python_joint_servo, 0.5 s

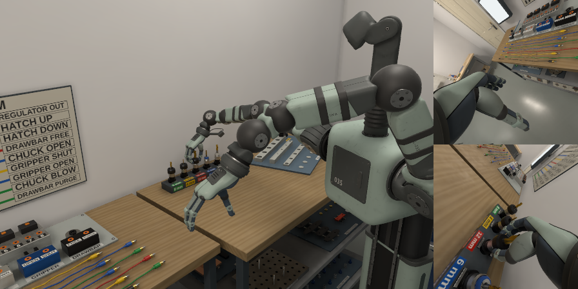R joints 138 77 -27 35 -38 -60 -57, 349 -714 950, 1 1 -100, 97 23 1, 28, tips 12 18 104, 20 59 105, 5 59 105, -9 35 49. L joints 153 1 31 91 32 -25 0, 570 72 1155, 0 0 -100, -100 0 0, 81, tips 13 10 103, 18 -89 104, 3 -89 105, -11 -90 102. Torso joints 743. Base. Camera 804 720 1579, -34 -87 -35, -93 37 -3
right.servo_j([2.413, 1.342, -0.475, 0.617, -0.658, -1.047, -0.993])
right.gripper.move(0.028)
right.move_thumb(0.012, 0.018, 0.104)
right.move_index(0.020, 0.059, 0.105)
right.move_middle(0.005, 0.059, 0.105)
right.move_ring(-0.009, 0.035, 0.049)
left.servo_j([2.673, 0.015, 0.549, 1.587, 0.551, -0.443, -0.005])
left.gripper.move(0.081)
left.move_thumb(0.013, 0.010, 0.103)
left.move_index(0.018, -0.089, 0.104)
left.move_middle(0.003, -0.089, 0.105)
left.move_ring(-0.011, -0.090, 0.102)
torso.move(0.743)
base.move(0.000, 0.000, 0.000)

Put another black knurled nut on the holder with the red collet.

right.servo_j([2.539, 1.112, -0.977, 0.957, -0.799, -0.547, -0.612])
right.gripper.move(0.012)
right.move_thumb(0.013, 0.033, 0.101)
right.move_index(0.019, 0.053, 0.104)
right.move_middle(0.005, 0.052, 0.103)
right.move_ring(-0.009, 0.036, 0.048)
left.servo_j([2.670, 0.015, 0.548, 1.584, 0.550, -0.444, -0.007])
